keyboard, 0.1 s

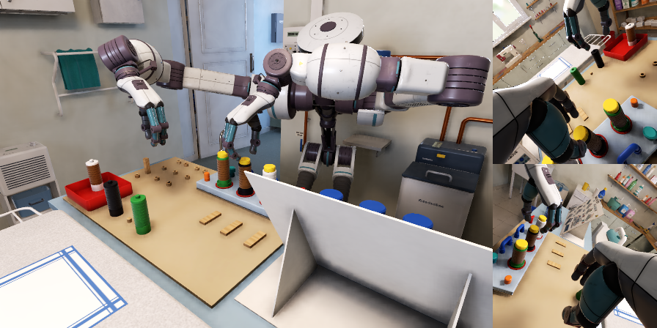R -273 256 842, 0 100 0, 63 0 -77, 54, tips 22 21 153, 30 95 155, 5 95 154. L -14 302 827, 0 100 0, 80 0 61, 46, tips 21 -25 153, 30 -91 154, 5 -91 154. Base. Camera 479, -1 38 92, 100 2 0

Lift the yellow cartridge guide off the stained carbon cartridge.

R> x1 L> f6 w1 x1
